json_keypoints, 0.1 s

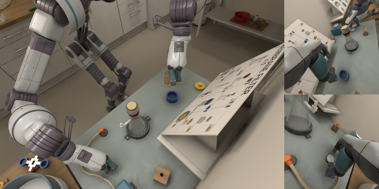R 580 -629 855, 0 0 -100, 99 14 0, 29, tips 25 24 133, 24 92 136, 8 54 93. L 692 -211 1024, 0 0 -100, -42 91 0, 25, tips 24 -27 133, 25 -90 135, 9 -55 93. Camera 848 -641 1525, -37 47 -80, 86 51 -9
{"right": {"points": [579.3, -629.7, 974.7, 555.4, -632.7, 854.7, 603.7, -625.9, 854.8], "thumb": [24.7, 24.0, 132.7], "index": [24.5, 92.4, 135.5], "middle": [8.4, 54.1, 92.8]}, "left": {"points": [691.6, -210.9, 1143.9, 682.2, -190.4, 1023.9, 701.2, -231.3, 1023.9], "thumb": [23.9, -26.6, 133.3], "index": [24.8, -89.5, 134.9], "middle": [8.8, -54.6, 92.7]}}

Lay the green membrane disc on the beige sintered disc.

{"right": {"points": [580.1, -630.1, 970.7, 556.2, -633.2, 850.7, 604.5, -626.4, 850.8], "thumb": [24.2, 24.5, 133.0], "index": [24.1, 92.9, 136.3], "middle": [8.4, 54.1, 92.7]}, "left": {"points": [691.8, -210.9, 1143.5, 682.3, -190.2, 1023.5, 701.4, -231.2, 1023.5], "index": [24.8, -90.3, 134.9], "middle": [8.8, -54.6, 92.2]}}
